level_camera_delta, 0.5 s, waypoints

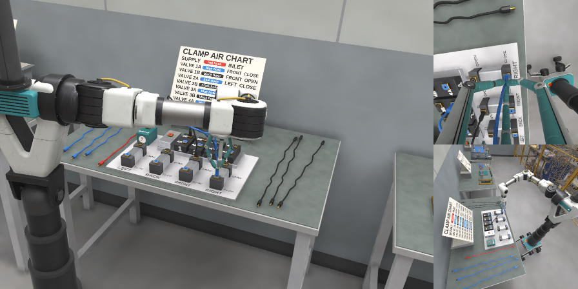R 43 854 1375, -5 100 8, -85 0 -53, 3, tips 0 -9 199, 6 4 198, -7 5 199. Base. Camera 1803, 2 48 87, 100 -5 0

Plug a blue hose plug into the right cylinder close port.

R500513499500500499497t500508497i494496498m510494496 B500500500
